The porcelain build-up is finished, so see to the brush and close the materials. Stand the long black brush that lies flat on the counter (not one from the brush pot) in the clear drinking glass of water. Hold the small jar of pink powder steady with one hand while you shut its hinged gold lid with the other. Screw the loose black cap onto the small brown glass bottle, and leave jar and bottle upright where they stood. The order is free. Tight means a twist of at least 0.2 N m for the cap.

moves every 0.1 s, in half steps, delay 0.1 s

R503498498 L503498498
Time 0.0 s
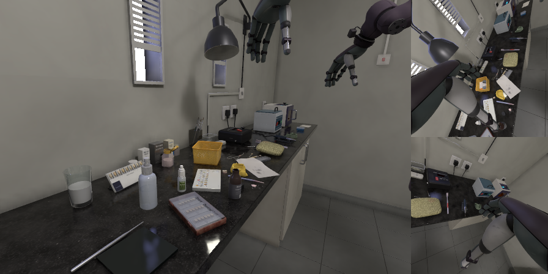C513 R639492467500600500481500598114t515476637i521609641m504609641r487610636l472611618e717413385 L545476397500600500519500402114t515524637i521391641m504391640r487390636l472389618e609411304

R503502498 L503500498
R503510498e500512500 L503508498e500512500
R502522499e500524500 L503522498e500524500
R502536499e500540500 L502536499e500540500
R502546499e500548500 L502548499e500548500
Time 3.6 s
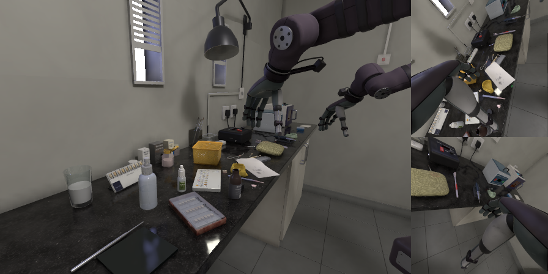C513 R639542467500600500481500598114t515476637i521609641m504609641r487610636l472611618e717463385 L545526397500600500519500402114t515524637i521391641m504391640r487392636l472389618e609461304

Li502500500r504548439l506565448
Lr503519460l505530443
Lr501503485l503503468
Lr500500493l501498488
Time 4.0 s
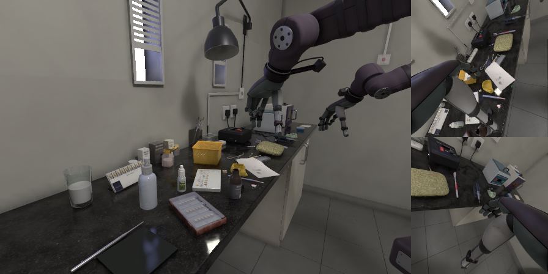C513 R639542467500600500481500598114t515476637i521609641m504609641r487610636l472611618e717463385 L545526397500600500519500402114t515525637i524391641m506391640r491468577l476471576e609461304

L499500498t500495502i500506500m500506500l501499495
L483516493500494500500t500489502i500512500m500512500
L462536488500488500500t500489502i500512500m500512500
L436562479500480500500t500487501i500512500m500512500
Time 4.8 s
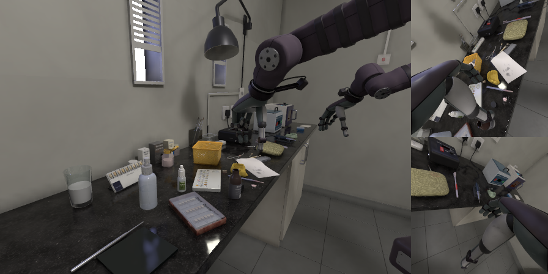C513 R639542467500600500481500598114t515476637i521609641m504609641r487610636l472611618e717463385 L532539393500600500532500405075t515503640i524413641m506413641r491468571l478468563e605461310

L485580493500490503500t500489500i500512500m500512500
L498550497t500491500i500511500m500512500
Lt500494500i500505500m500505500
Lt500495500i500504500m500504500
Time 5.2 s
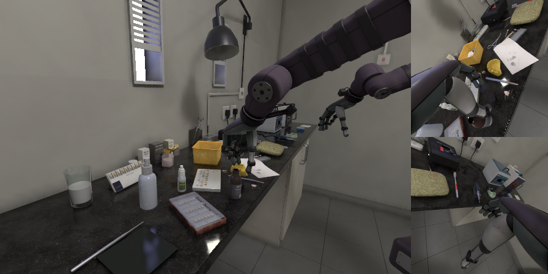C513 R639542467500600500481500598114t515476637i521609641m504609641r487610636l472611618e717463385 L527554392500600500539500408048t515491640i524428641m506428641r491468571l478468563e601461316

Lt500501500i500501500m500501500
Lt500498499i499506499m500506499r500500498l500500498
Lt500499500i500501500m500501500r500500499l500500499
Lt500493499i500503499m500503499
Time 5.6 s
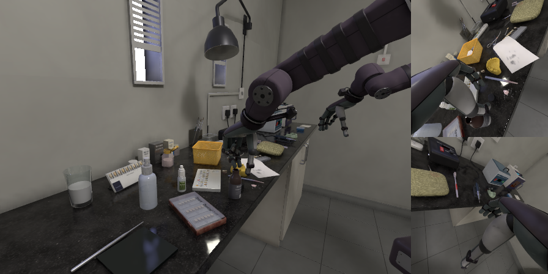C513 R639542467500600500481500598114t515476637i521609641m504609641r487610636l472611618e717463385 L527555392500600500539500408040t515488640i524433641m506432640r491468570l478468563e601461316

Lt500498500i500498500m500498500r500500501l500500501
L503494498
hold
hold
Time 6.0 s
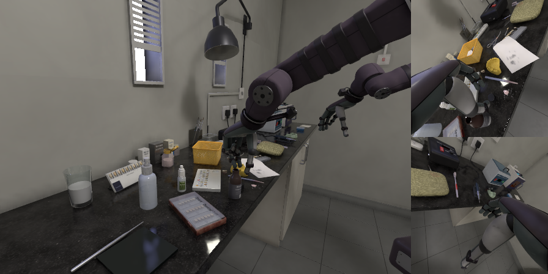C513 R639542467500600500481500598114t515476637i521609641m504609641r487610636l472611618e717463385 L527555392500600500539500408036t515484639i523433640m506433640r491468570l478468563e601461316

hold
hold
R502498486491496516500t500510502i500488500m500488500r500488500l501491503 L502506499
R503500469480492534500t500511502l501490503 L502514499
R503500449467488555500t500512502i500489500m500488500r500488500l500488501 L502520499
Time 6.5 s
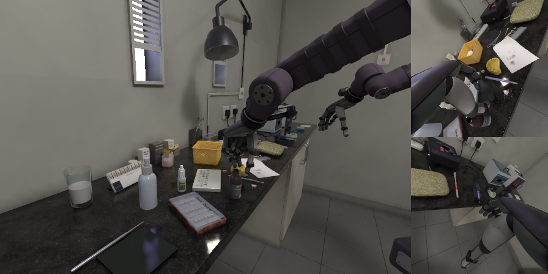C513 R639542467499600499480501598114t515478638i521606641m504607641r487607636l472609619e718463385 L528555392500600500539500408037t515484640i523433640m506432640r491468570l478468563e601461316

R502502437458484569500t500513500i500488500m500488500r500488500l500489500 L502522499
R499502432456484573500t500512500i500488500m500488500r500488500l500490499 L502522499
R496502435457486571500t500510500i500488500m500488500r500488500l500489500 L502520499
R489502435459486567500t500505500i500499500m500498500r500494500l500494500 L502518499502500499500
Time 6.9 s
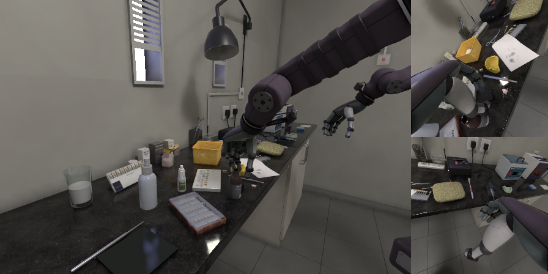C513 R637543456467591477470513594078t515496640i521589641m504589641r487589636l473592621e730462384 L528558392500600500539500408037t515484640i523433640m506432640r491468570l478468563e600461318

R479504432461486566500t500508501i500496500m500498500r500494500l500494500 L500516497
R471504427463486565500t500502500i500496500m500496500l500497500 L500516497
R454506417464488567500t500502500r500496500l500496500e573566583 L502516499
R436508405463488570500t500501499i500496500m500495500e577600610 L502516499
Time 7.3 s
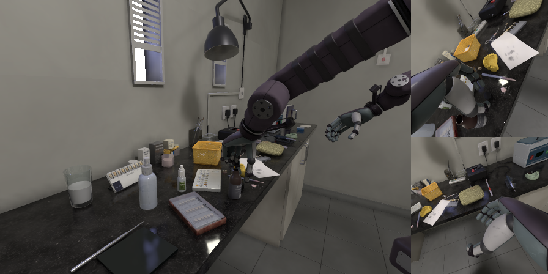C513 R632543444440566455456520588064t515504640i521582641m504584641r487581636l473584621e742467391 L527562392500600500539500408037t515484640i523433640m506432640r491468570l478468563e598461320

R416504398469492563500r500499500e564624626 L502518499
R402502398475496554500t500507500i500495499m500497499e542642634 L500518500
R392498402485500542500t500499500i500499500m500499500 L502516499
R383500406492504530500t500499500 L500516497
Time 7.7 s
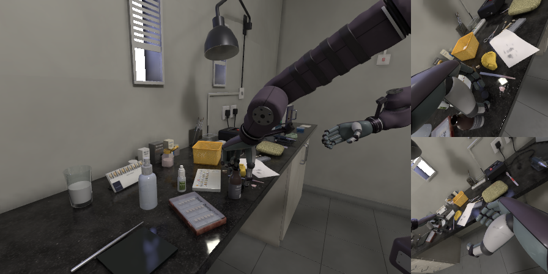C513 R621543429426536443446518582059t515505639i521579641m504579641r487579636l473582621e752483409 L527565392500600500539500408037t515484640i523433640m506432640r491468570l478468563e597461321

R378500410498506518500t500498500 L502514499
R373498413504508509500i500501500 L502514499
R369498418510512500500
R367496422515514494500
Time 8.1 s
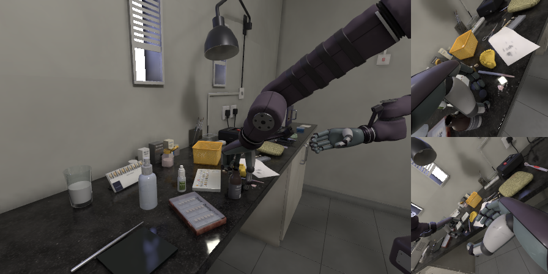C513 R601542415421521443444513582058t515505640i521578641m504578641r488579636l473582621e743499424 L527567392500600500539500408037t515484640i523433640m506432640r491468570l478468563e596461323

R364496424518516487500e337458477 L502500499
R364496427520518483500e332446452
R363496430522518482500
R364494431523518481500
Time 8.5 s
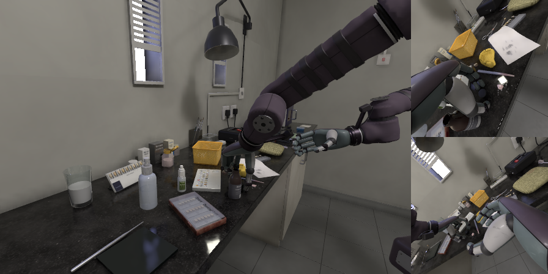C513 R576542401417530452452507587058t515505640i521578641m504578641r487579636l473582621e717494423 L527569392500600500539500408037t515484640i523433640m506432640r491468570l478468563e596461324

R382494439520516483500
R406494449517514486500
R440496466510510490500
hold
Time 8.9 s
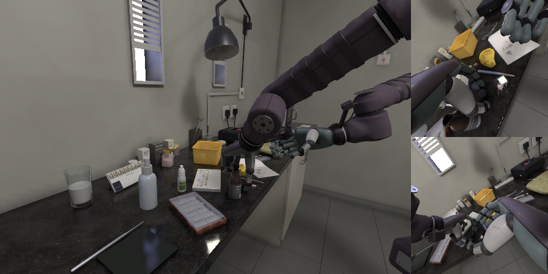C513 R555543392417542464461502592058t515505640i521578641m504578641r488579636l473582621e693488410 L527569392500600501539500408037t515484640i523433640m506432640r491468570l478468563e596462323

hold
hold
hold
hold
hold
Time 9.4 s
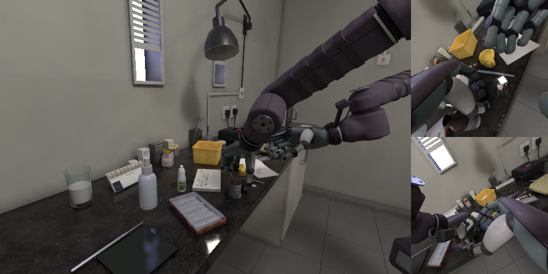C513 R552543390417545467463500593058t515505640i521578641m504578641r488579636l473582621e689487407 L527569392500600500539500408037t515484640i523433640m506432640r491468570l478468563e596462323

hold
R503496498
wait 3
R502498499 Lt500498500i500501500m500502500
Lt500495500i500504500m500504500
hold
Lt500496500i500504500m500504500
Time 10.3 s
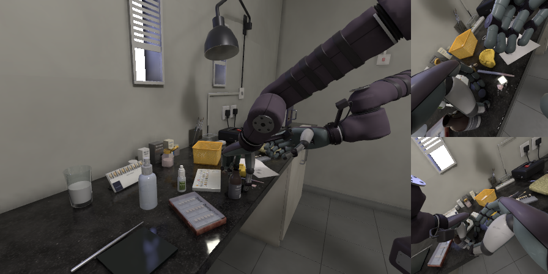C513 R552542390417545467463500593058t515505640i521578641m504578641r488579636l473582621e689487407 L527569392500600500539500408033t515482640i523434640m506434640r491468570l478468563e596462323

Lt500496500i500504500m500504500
Lt500496500i500504500m500504500
Lt500496500i500504500m500504500
Lt500496500i500504500m500504500
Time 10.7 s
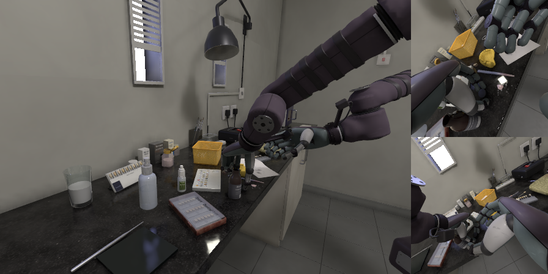C513 R552542390417545467463500593058t515505640i521578641m504578641r488579636l473582621e689487407 L527569392500600500539500408023t515477640i523439640m506439640r491468570l478468563e596462323

Lt500496500i500504500m500504500
Lt500501500i500499500m500501500
Lt500492498i499503499m500503499r500500499l500500499
Lt501481494i499508496m500507496r500500496l500500497
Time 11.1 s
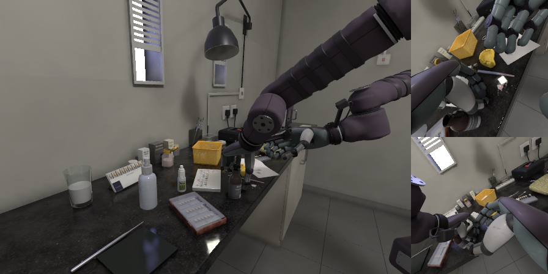C513 R552542390417545467463500593058t515505640i521578641m504578641r488579636l473582621e689487407 L527569392500600500539500408018t515475640i524442641m506442641r491468570l478468563e596462323

Lt502472491i498513495m500512494
Li498513495m500513494r500500496l500500497
Lt502474491i497513495m499514493r500499496l500499497
Ll500499497
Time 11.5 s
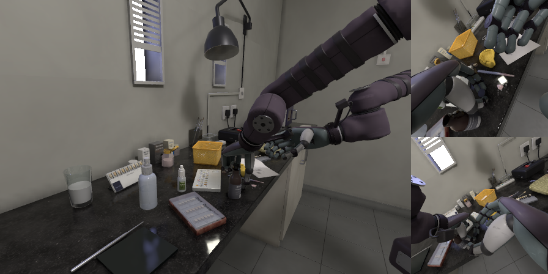C513 R552542390417545467463500593058t515505640i521578641m504578641r488579636l473582621e689487407 L527569392500600500539500408014t515472639i524443640m506442640r491468566l478468560e596462323

Lr500499497l500499497
Lr500499497l500499497
hold
L502490499500498500500m500515493r500499497l500499497
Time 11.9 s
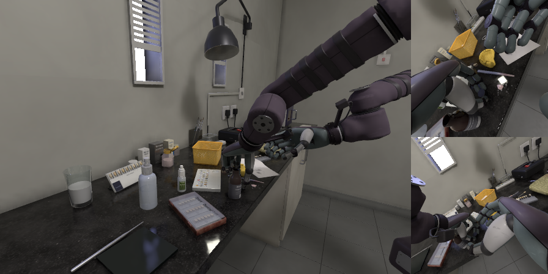C513 R552542390417545467463500593058t515505640i521578641m504578641r488579636l473582621e689487407 L527569392500600500539500408014t515471639i523443640m505442640r491466562l478467556e596462323

L502464499500496500500
L502434499500494500500r500499498l500499498
L503406498500490500500
L501394494498482501500r500498499l499499499
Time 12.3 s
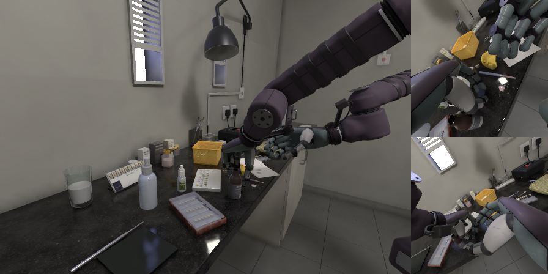C513 R551542390417545467463500593058t515505640i521578641m504578641r488579636l473582621e689487407 L527564392500600501540500409014t515471639i523443640m505443640r491465559l478466553e598461321

L496398488498460501500
R500500497 L495410482498438501500
R488508494 L493432476500422500500
R474518487 L493452476500414500500
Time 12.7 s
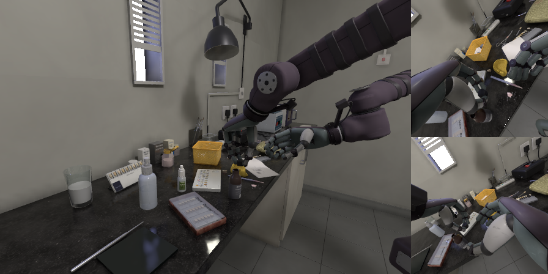C513 R552542390417545467463500593058t515505640i521578641m504578641r488579636l473582621e689487407 L527550391500600500553500415014t515471639i523443640m505443640r491463558l477465552e606459314

R456530482 L492470474500408500500
R442538477 L490484475500404500500
R434546473e429550489 L489490474500400503500
R429550469e424556482 L491496472500396503500
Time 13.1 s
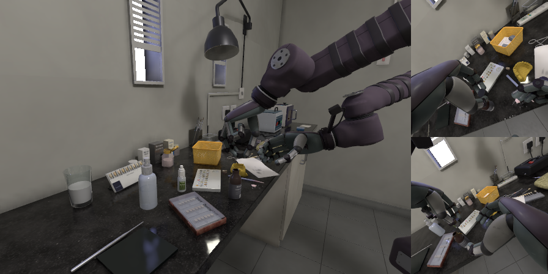C513 R545547388417545467463500593058t515505640i521578641m504578641r488579636l473582621e682491406 L525542386501600500590499456014t516471639i523443640m505443640r491463558l477465552e616456318

R429550469502500499500e425556477 L489498471500392503500
R433546471 L489500471501390502500
R440538474 L489500474501398502500
R448530478501500502500 L492498479500414500500
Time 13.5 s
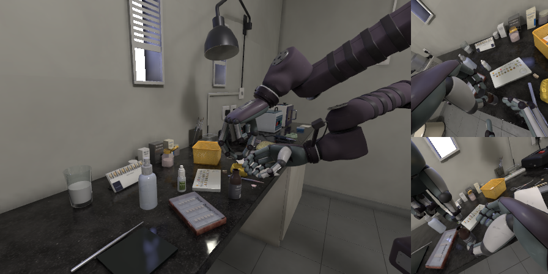C513 R533555383418546466462500593058t515505640i521578641m504578641r488579636l473582621e670500402 L523542381501600500599499515014t516471639i523443640m505443640r491463558l477465552e616456325

R457522481 L496498483500438500500
R464518484
R474514487 L501500494499484498500t501476492m501515492
R483508490 L503498498
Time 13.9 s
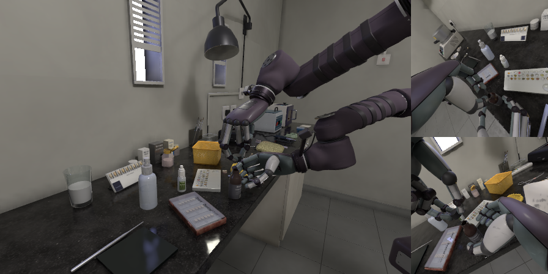C513 R525560380418546467462500593058t515505640i521578641m504578641r488579636l473582621e662506398 L521542379500600501585500553014t516471639i523443640m505443640r491463558l477465552e609457328

hold
hold
hold
Rt500505500i500495500m500495500r500495500l500496500
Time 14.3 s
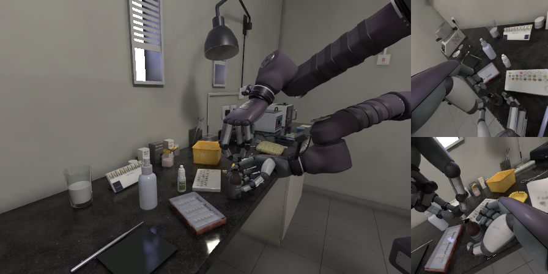C513 R522561379417546467462500593058t515505640i521578641m504578641r488579636l473582621e660507397 L522542378501600500583500555014t515472639i523443640m507442640r491463558l477465552e608457328

Rt500512500i500488500m500488500r500488500l500488500
Ri500488500m500488500r500488500l500488500
Rt500508500i500488500m500488500r500488500l500488500
Ri500495500m500495500r500495500l500495500
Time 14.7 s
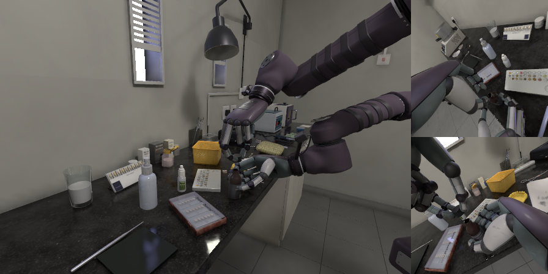C513 R522561379417546467462500593038t515515640i521568641m504568641r487569636l473571621e660507397 L522542378501600500583499555014t515472639i523443640m507442640r491463558l477465552e608457328

Rt500503500i500495500m500496500r500495500l500495500
Rt500499499i500495499m500497499r500492500l500492500
Rt501511497i499489497m500493498
Rt502524494i499485495m500491497
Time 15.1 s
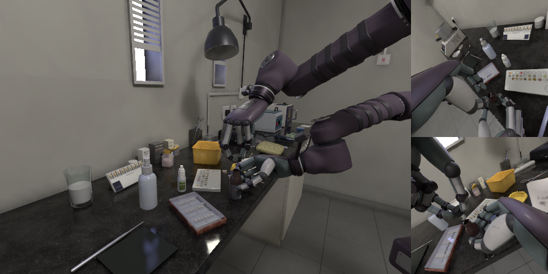C513 R523561379417546467462500593030t515517640i521562641m504562641r487560636l473563621e660507397 L522542378501600500583499555014t515472639i523443640m507442640r491463558l477465552e608457328

Rt502526494i499486495
Rt502526494i499484495m500491498r500496500l500496500
Rt501522495i499484495
Rt501519496i499486496r500497499 L502498499
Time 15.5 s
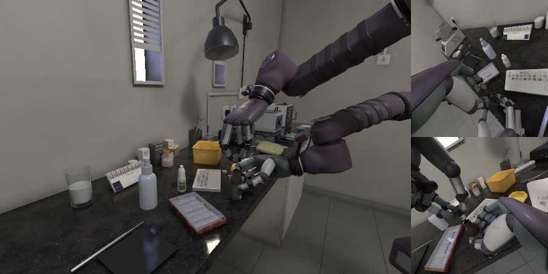C513 R523562379417546467462500593026t515519639i521560641m504560640r487555636l473558621e660507397 L522542378501600500583499555014t515472639i523443640m507442640r491463558l477465552e608457328

Rt500515497i499488496m501493497r501497499 Lt503475491
Rt500511498i499491497m501495498
Rt500517497i499489496m501494498r500499499 L502502499
Rt501521495i499488495m500493497r500499499 L500510497501500502500
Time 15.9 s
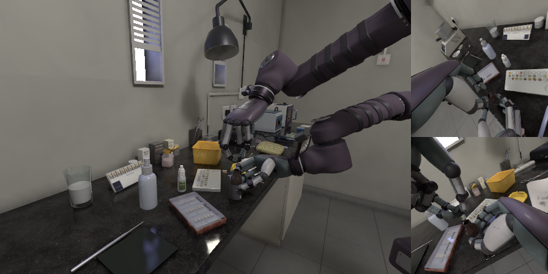C513 R523561379417546467462500593027t515517639i521560641m504559641r488553636l473555621e660507397 L522542378501600500583499555014t515472639i523443640m507442640r491463558l477465552e608457328

Rt501523495i499487495 L501518494
Rt501522495 L501522494
L499522496
L500518497
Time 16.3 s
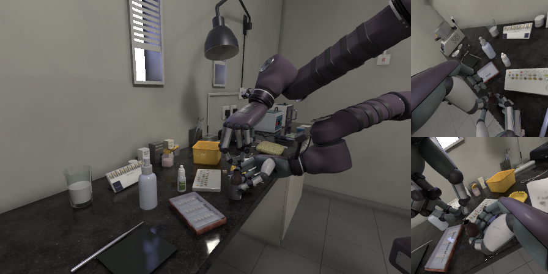C513 R523561379417546467462500593026t515517639i521559641m504559641r488553636l473555621e660507397 L521544378500600500583500555014t516472639i523443640m507442640r491463558l477465552e607458328

L500514497m499516491
hold
hold
hold
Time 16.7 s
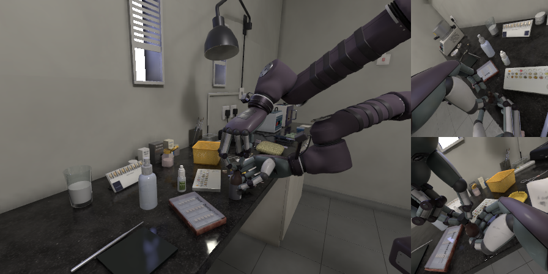C513 R523561379417546467462500593026t515517639i521559641m504559641r488553635l473555621e660507397 L521547378500600500583500555014t516472639i523443640m507443640r491463558l477465552e606458328

hold
L503498498
L503500498498500501500
L505502497
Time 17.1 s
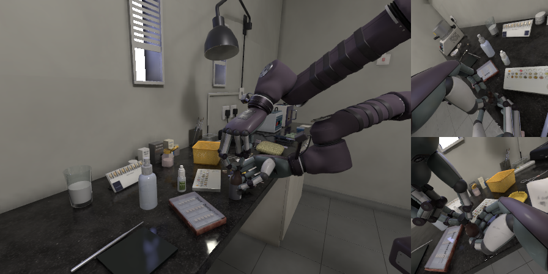C513 R523561379417546467462500593026t515517639i521559641m504559641r488553635l473555621e660507397 L521548378500600500583500555014t516472639i523443640m507443640r491463558l477465552e606458328

L503504498
L503508498
L502510499
L503512498
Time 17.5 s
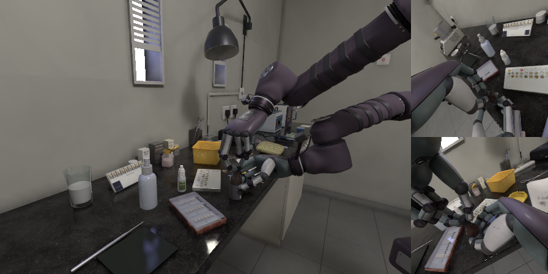C513 R523561379417546467462500593026t515517639i521559641m504559641r488553635l473555621e660507397 L521548378500600500583501555015t516472639i523443640m507443640r491463558l477465552e606458328

L502498499
hold
Rr500500501
hold
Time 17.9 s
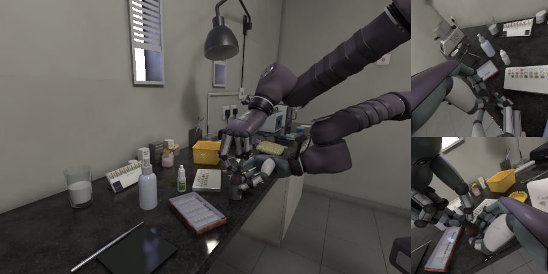C513 R522561379417546467462499593026t515517639i521559641m504559641r488553635l473555621e660507397 L521548377499600499583501555015t516473639i523443640m507443639r491463558l477465552e606458328

hold
Rr500498499
L503498498
hold
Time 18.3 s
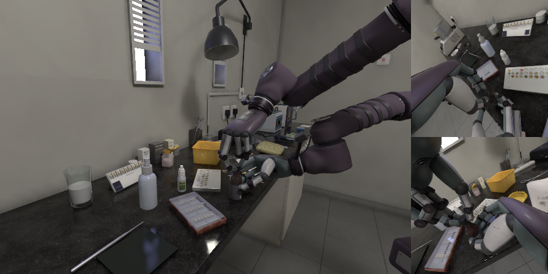C513 R523561379417546467462500593026t515517639i521559641m504559641r487553636l473555621e660507397 L521548378500600500583501555015t516473639i523443640m507443640r491463558l477465552e606458328

L504496495
L504498495
hold
L503502498
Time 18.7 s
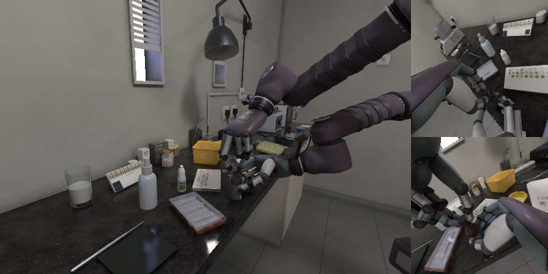C513 R523561379417546467462500593026t515517639i521559641m504559641r487553636l473555621e660507397 L521548377500600500583500555015t516473639i523443640m507443640r491463558l477465552e606458328

L502506499
L502510499t503474492i498512496
L502512499
R502498499 L502498499
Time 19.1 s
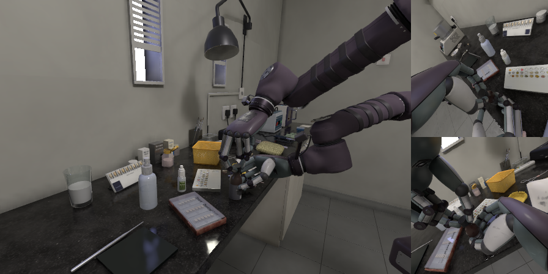C513 R523561379417546467462500593026t515517639i521559641m504559641r487553636l473555621e660507397 L521549377499600500583501555014t516472639i523443640m507443640r491463558l477465552e606458328

hold
hold
hold
hold
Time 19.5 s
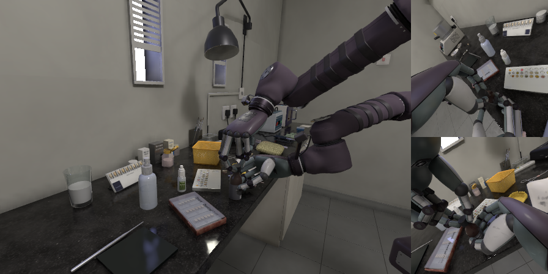C513 R522561379417546467462500593026t515517639i521559641m504559641r487553636l473555621e660507397 L521549377500600500583500555014t516472639i524443640m507443640r491463558l477465552e606458328

hold
hold
L503500498
L503502498
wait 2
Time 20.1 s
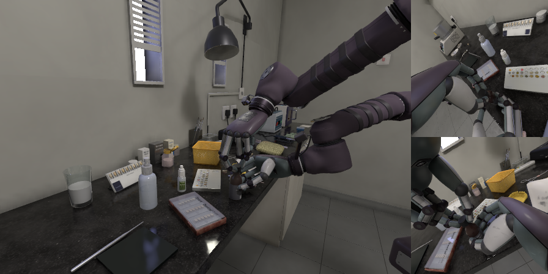C513 R522561379417546467462500593026t515517639i521559641m504559641r487553636l473555621e660507397 L521549377500600500583500555014t516472639i524443640m507443640r491463558l477465552e606458328

Rt501521496i499486495m501492497r500499500 L502498499
hold
L500498497
L502496499
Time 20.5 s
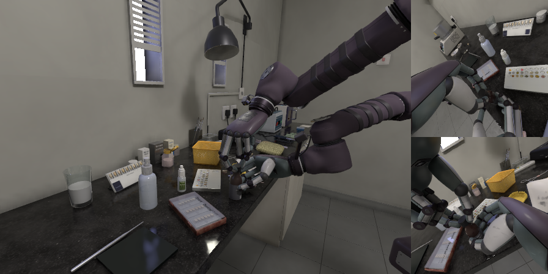C513 R522562379417546467462500593026t515517639i522559641m504558641r487553636l473555621e660507397 L521549377500600500583500555014t516472639i524443640m507443640r491463558l477465552e606458328

Rt501519496i498487495 L504496502
L504498502
L503500500
L502502499
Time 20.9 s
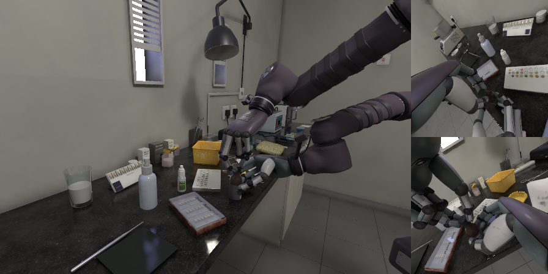C513 R522561379417546467462500593027t515517639i521559641m505558641r487552636l473555621e660507397 L522548377500600500583500555014t516472639i524443640m507443640r491463558l477465552e606458328

L502504499
L502504499
L502504499
L500504497
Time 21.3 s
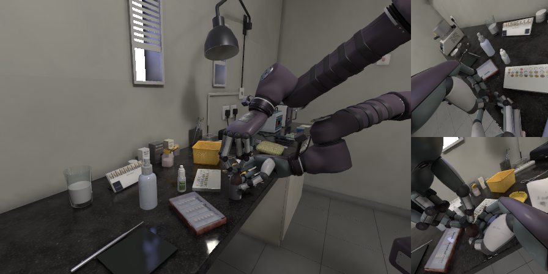C513 R522561379417546467462500593027t515517639i521559641m505558641r487552636l473555621e660507397 L522549377500600500583500555014t516472639i524443640m507443640r491463558l477465552e606458328

L500504497
L502504499
L503504498
L503504498
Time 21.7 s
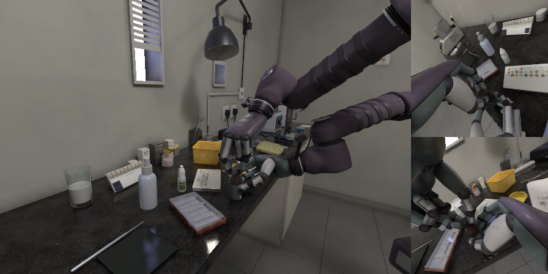C513 R522561379417546467462500593027t515517639i521559641m505558641r487552636l473555621e660507397 L521550377500600500583500555015t516472639i524443640m507443640r491463558l477465552e605458329

L502504499
L503506500
L503506500498500501500
L503506500497500502500
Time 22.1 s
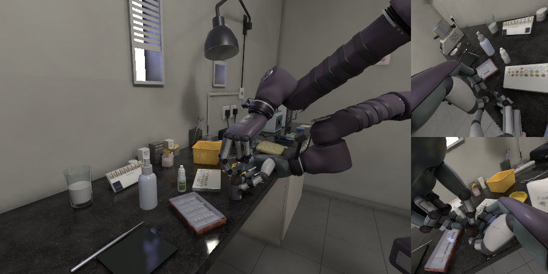C513 R523561379417546467462499593027t515517639i521559641m505558641r487553636l473555621e660507397 L521551377499600499583501555015t516473639i524444640m507443639r491463558l477465552e605458329

L503504500497500502500
L503502498497500502500
L503502498497500502500
L503502498497500502500
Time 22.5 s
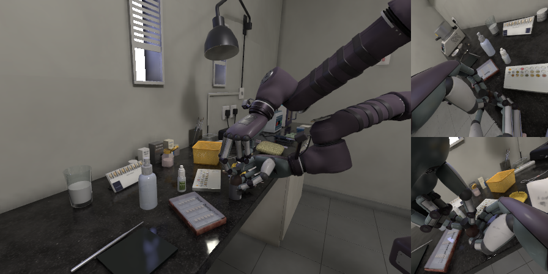C513 R522562379417546467462499593027t515517639i521559641m505558641r487553636l473555621e660507397 L521551377498600497583503555015t516473639i524444640m507443639r491463558l477465552e605458329

L502498499502500499500
hold
hold
hold
